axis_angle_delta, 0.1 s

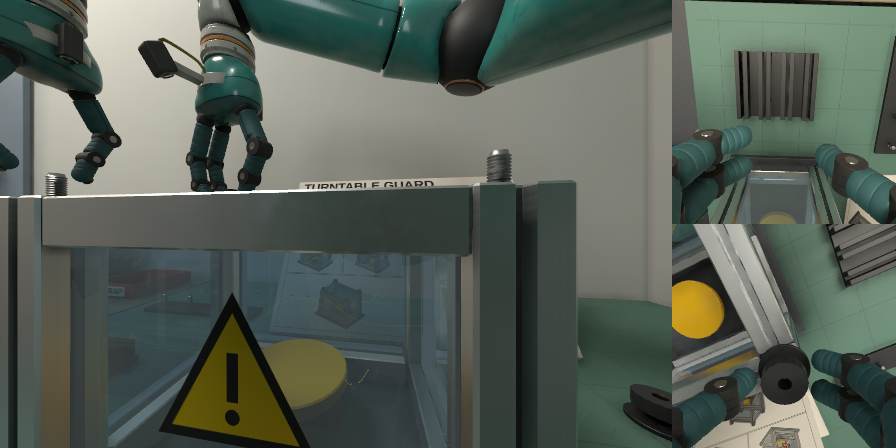R 484 16 213, 1 0 -100, 74 68 0, 37, tips 0 -28 145, 12 27 147, -12 26 146. L 497 194 237, -1 0 -100, 88 -48 0, 43, tips 0 31 145, 12 -30 146, -12 -30 146. Base. Head -17 0. Camera 187 -27 173, 96 -30 0, -30 -96 0

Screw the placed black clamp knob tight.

right position: 0.0 0.0 0.0; rotation: -0.01 0.17 -0.99 0.3; gripper: 3.3; thumb: 0.0 0.4 0.0; index: 0.0 -0.4 0.0; middle: 0.0 -0.3 0.0
left position: 0.0 0.0 0.0; gripper: 4.4; thumb: 0.0 0.1 0.0; index: 0.0 0.1 0.0; middle: 0.0 0.1 0.0
base: 0.0 0.0 0.0
head: 0.2 0.0
